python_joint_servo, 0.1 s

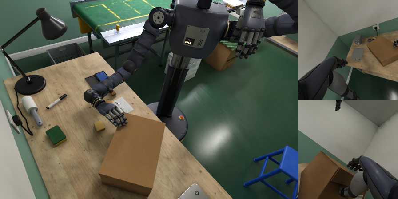R joints 25 20 23 61 100 -83 -88, 603 -317 131, 49 67 -56, 33 45 83, 69, tips 15 5 125, 21 89 126, 4 89 125, -12 90 122, -28 91 108. L joints 131 33 -80 105 97 -101 73, 437 86 540, 0 0 -100, -100 0 0, 96, tips 15 12 123, 21 -106 124, 4 -106 125, -13 -107 122, -28 -104 102. Torso joints 830. Camera 1073 -217 870, -66 2 -75, -12 99 13
right.servo_j([0.438, 0.356, 0.409, 1.067, 1.740, -1.453, -1.533])
right.gripper.move(0.069)
right.move_thumb(0.015, 0.005, 0.125)
right.move_index(0.021, 0.089, 0.126)
right.move_middle(0.004, 0.089, 0.125)
right.move_ring(-0.012, 0.090, 0.122)
right.move_little(-0.028, 0.091, 0.108)
left.servo_j([2.295, 0.571, -1.401, 1.835, 1.692, -1.758, 1.281])
left.gripper.move(0.096)
left.move_thumb(0.015, 0.012, 0.123)
left.move_index(0.021, -0.106, 0.124)
left.move_middle(0.004, -0.106, 0.125)
left.move_ring(-0.013, -0.107, 0.122)
left.move_little(-0.028, -0.104, 0.102)
torso.move(0.830)

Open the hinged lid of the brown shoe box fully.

right.servo_j([0.431, 0.347, 0.406, 1.087, 1.736, -1.444, -1.525])
right.move_thumb(0.015, 0.005, 0.124)
right.move_ring(-0.013, 0.090, 0.122)
right.move_little(-0.027, 0.091, 0.109)
